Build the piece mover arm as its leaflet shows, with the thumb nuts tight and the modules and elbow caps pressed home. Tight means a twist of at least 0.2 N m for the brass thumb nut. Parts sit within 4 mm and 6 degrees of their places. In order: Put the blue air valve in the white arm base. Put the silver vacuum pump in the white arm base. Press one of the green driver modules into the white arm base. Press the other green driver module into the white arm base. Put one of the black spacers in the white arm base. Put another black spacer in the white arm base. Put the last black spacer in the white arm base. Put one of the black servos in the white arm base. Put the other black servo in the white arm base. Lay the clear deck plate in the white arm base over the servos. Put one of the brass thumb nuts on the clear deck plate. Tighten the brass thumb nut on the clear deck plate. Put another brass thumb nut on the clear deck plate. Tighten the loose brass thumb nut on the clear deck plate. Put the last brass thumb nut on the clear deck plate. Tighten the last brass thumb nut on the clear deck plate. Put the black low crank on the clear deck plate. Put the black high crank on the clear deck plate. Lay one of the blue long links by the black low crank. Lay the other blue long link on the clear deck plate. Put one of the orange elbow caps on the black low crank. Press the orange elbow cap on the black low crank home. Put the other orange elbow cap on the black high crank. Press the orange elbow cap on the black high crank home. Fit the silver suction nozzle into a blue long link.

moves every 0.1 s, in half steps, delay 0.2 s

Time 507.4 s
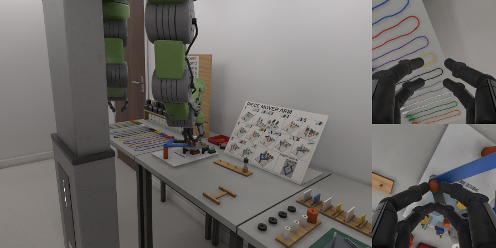C514 R512595537500600500408500538010t518487646i518513646m482505646r482495646e498546462 L408570595500600500402500479030t518523647i518477647m482477646r482523647e425535525

Rt500499500i500501500m500501500r500499500
Rt500499500m500501500r500499500
Rt500498500i500502500m500502500r500498500
Rt500498500i500502500m500502500r500498500
Rt500494500i500506500m500507500r500493500
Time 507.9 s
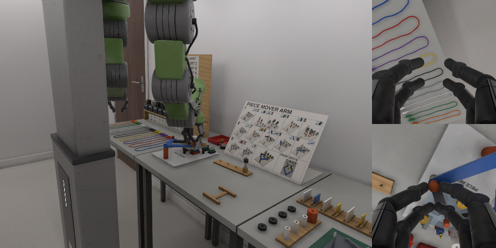C514 R512595537500600500407500538014t518485646i518515646m482507647r482493646e498546462 L408570595500600500402500479030t518523647i518477647m482477646r482523647e425535525

Rm500511500r500490500
Rt500497500i500503500m500510500r500490500
Rt500501500i500500501m500507500
R500498497t500501500i500499500
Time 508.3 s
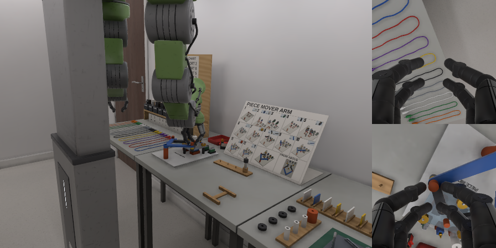C514 R512595537500600500408500538023t518480646i518519646m482512647r482487646e498546462 L408570595500600500402500479030t518523647i518477647m482477646r482523647e425535525

R500490497
R500482497
R498478496
R497480498
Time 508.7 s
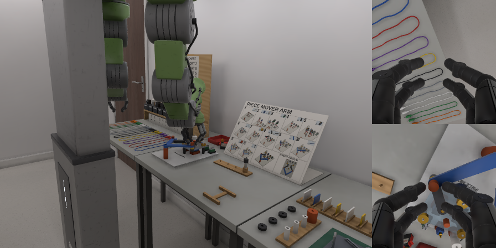C514 R512595537500600500407500538023t518481646i518520647m482519647r482481646e498546462 L408570595500600500402500479030t518523647i518477647m482477646r482523647e425535525

Re498484499
R500494497
hold
Rt500503500i500498500m500497500r500502500
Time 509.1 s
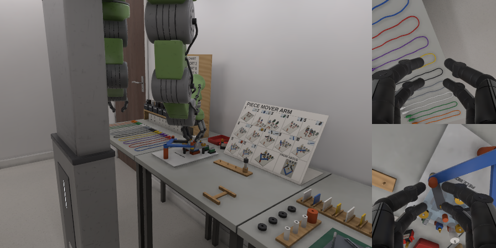C514 R511591537500600500407500538023t518481646i518519646m482519647r482481646e498544462 L408570595500600500402500479030t518523647i518477647m482477646r482523647e425535525

Rt500505500i500496500m500495500r500504500
Ri500496500m500495500r500504500
Rt500505500i500495500m500495500r500504500
Rt500505500i500495500m500495500r500504500
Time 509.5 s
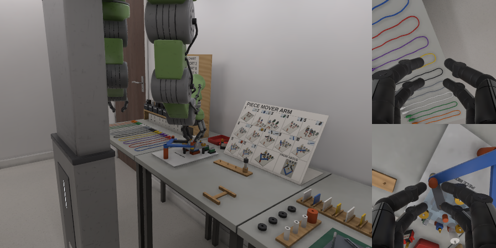C514 R511591537500600500408500538019t518483647i518518646m482517647r482482646e498544462 L408570595500600500402500479030t518523647i518477647m482477646r482523647e425535525

Rt500505500m500495500r500504500
Rt500505500i500495500m500495500r500504500
Rt500505500i500495500m500495500r500504500
Rt500505500i500495500m500495500r500504500
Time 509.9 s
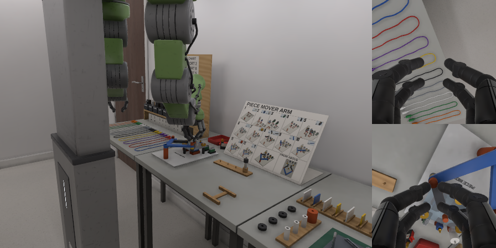C514 R511591537500600500408500538007t518489647i518513646m482512647r482487646e498544462 L408570595500600500402500479030t518523647i518477647m482477646r482523647e425535525

Rt500504500i500495500m500495500r500505500
R500500497i500495500r500505500
R500504497r500505500
R500510497t500505498i500493497m500493497r500506498
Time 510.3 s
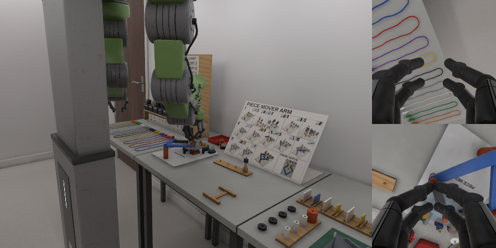C514 R511591537500600500408500538000t518494647i518508647m482506647r482491647e498544462 L408570595500600500402500479030t518523647i518477647m482477646r482523647e425535525

R500512497
R500514497t500508496i500490495m500489495r500509495
R500518497
R500520497
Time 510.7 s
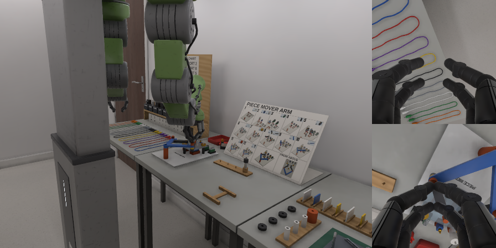C514 R511592537500600500408500538000t519494647i518507647m482505647r482493647e498544462 L408570595500600500402500479030t518523647i518477647m482477646r482523647e425535525

hold
R500518497
hold
hold
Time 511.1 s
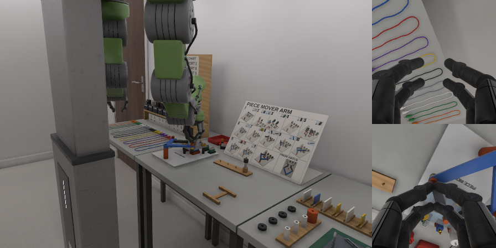C514 R511593537500600500407500538000t519494647i518507647m482505647r482493646e498544463 L408570595500600500402500479030t518523647i518477647m482477646r482523647e425535525

R500506497
R500498497t500508497r500508496
R500496497t500503498i500495497m500496497r500503497
Rt500493500i500505500m500507499r500494500
Rt500487500i500512500m500514500r500489500
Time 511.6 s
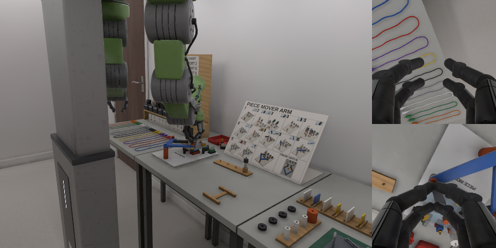C514 R511592537500600499407500538000t519495646i518507647m482505647r482493646e498544463 L408570595500600500402500479030t518523647i518477647m482477646r482523647e425535525

Rt500487501i500512501m500514501r500489501
Rm500510501
Rt500497500
Ri500502500
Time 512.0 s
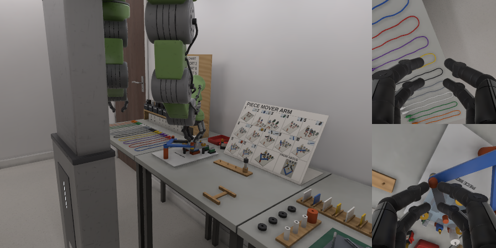C514 R511592537500600500407500538015t519484647i518515646m482515646r482484646e498544462 L408570595500600500402500479030t518523647i518477647m482477646r482523647e425535525

R498502499
R500512497
R502520497
R502516497
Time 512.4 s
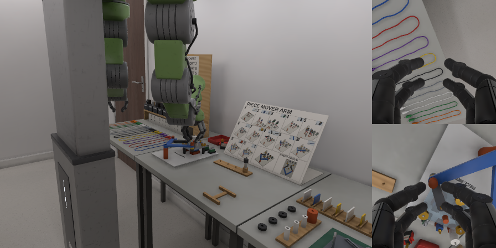C514 R511592537500600500408500538022t519481647i518519647m482519647r482481647e498544462 L408570596500600500402500479030t518523647i518477647m482477646r482523647e425535525

hold
hold
Rt500503500i500497500m500497500r500503500
Rt500505500i500494500m500494500r500505500
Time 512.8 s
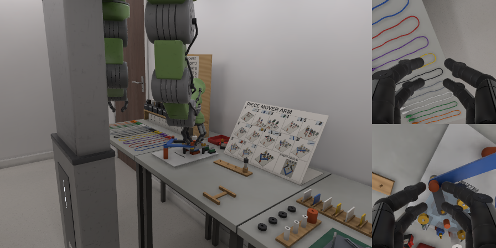C514 R512595537500600500408500538022t519481647i518519647m482519647r482481647e498545462 L408570595500600500402500479030t518523647i518477647m482477646r482523647e425535525

Rr500505500
Rt500505500i500494500m500494500r500505500
Rt500503500i500497500m500494500r500505500
Rt499500500i500499500m500494500r500505500
Ri500499499m500494500r500505500
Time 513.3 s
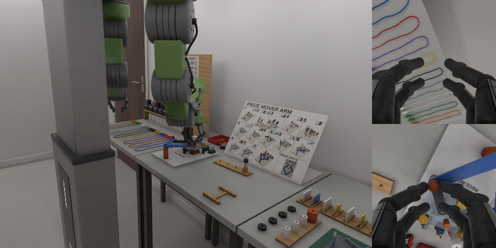C514 R512595537500600500408500538014t519485647i518515647m482514647r482486647e498545462 L408570595500600500402500479030t518523647i518477647m482477646r482523647e425535525

Rm500494500r500505500
Rr500505500
Rt501504498i500495498m500496498r500503498
Rt501509496i500487495m500489494r500510494
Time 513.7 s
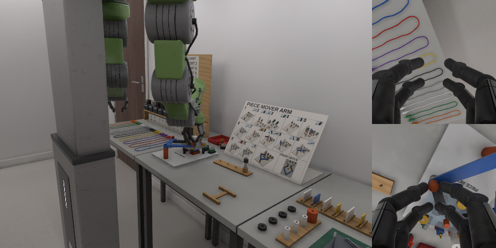C514 R512595537500600500408500538014t518485647i518515647m482507647r482491647e498545462 L408570595500600500402500479030t518523647i518477647m482477646r482523647e425535525

Rt500514495i500480492m500483490r500517491
Rt500514494i500479490m500481489r500518490
Rm500482490r500518491
Ri500480491
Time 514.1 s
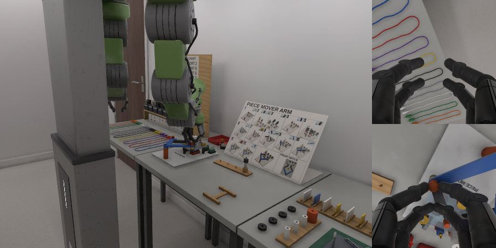C514 R512596537500600500408500538010t518487646i518513646m482504646r482493646e498545462 L408570595500600500402500479030t518523647i518477647m482477646r482523647e425535525

hold
hold
R500496497
R500494497
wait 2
R500498497
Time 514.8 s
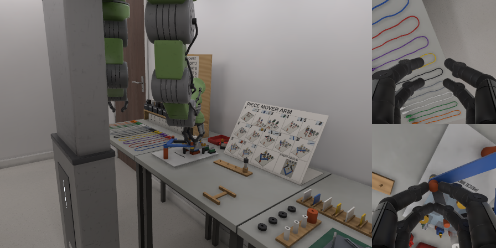C514 R512595537500600500408500538010t519487646i518513646m482504646r482494645e498545462 L408570595500600500402500479030t518523647i518477647m482477646r482523647e425535525

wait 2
R500500497
R500502497t500510496i501485494m500487493r500513494
R500502497t500503499i500495498m500495498r500505498
Rt500499500i500501500m500501500r500499500
Rt500499500i500501500m500501500r500499500
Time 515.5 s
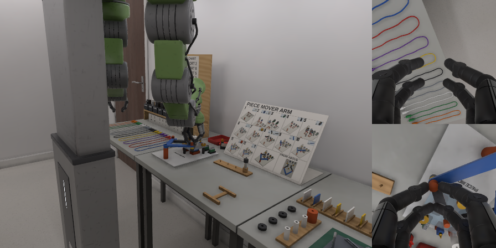C514 R512595537500600500407500538010t519487646i518513647m482504646r482493645e498545462 L408570595500600500402500479030t518523647i518477647m482477646r482523647e425535525

Rt500498500i500502500m500502500r500498500
Rt500498500i500502500m500502500r500498500
Rt500494500i500505500m500507500r500493500
Rm500512500r500491500
Rt500498500i500503500r500491501
hold
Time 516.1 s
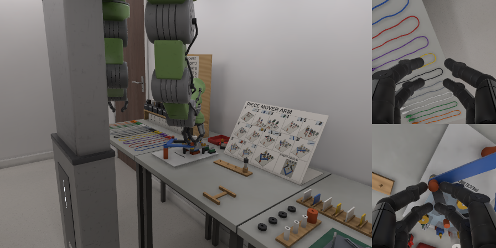C514 R512595537500600500408500538018t519482647i518517647m482508646r482490646e498545462 L408570595500600500402500479030t518523647i518477647m482477646r482523647e425535525

hold
hold
R502480497
R508460493500502500500t500498500i500502500m500503501r500497500
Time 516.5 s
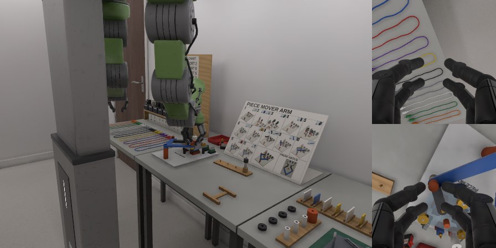C514 R512595537500600500408500538023t519480647i518520647m482518646r482481647e498545462 L408570595500600500402500479030t518523647i518477647m482477646r482523647e425535525

R530444480500508500500t500496500i500504500m500505501r500495500
R555446464500516500500m500504500r500496500
R584462449500522500500
R603482438500528500500
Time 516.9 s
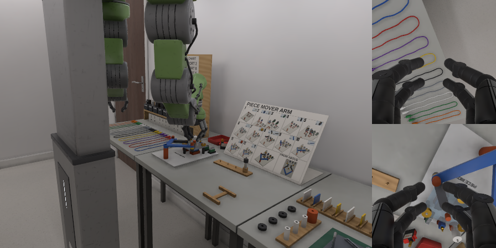C514 R514589535500600500408500540026t519479647i518521647m482521647r482479647e499544461 L408570596500600500402500479030t518523647i518477647m482477646r482523647e425535525

R612494432498530499500
R613496431498530499500
R613496431498530499500
R612496432498532499500
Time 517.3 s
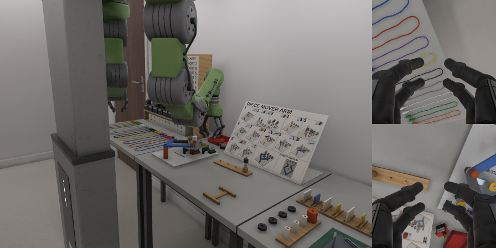C514 R534584524500600501417499556031t519476647i518523647m482523646r482477647e504543455 L408570595500600500402500479030t518523647i518477647m482477646r482523647e425535525

R612496432498530499500
R607500436500528500500
R586520447500524500500
R558538464498516499500
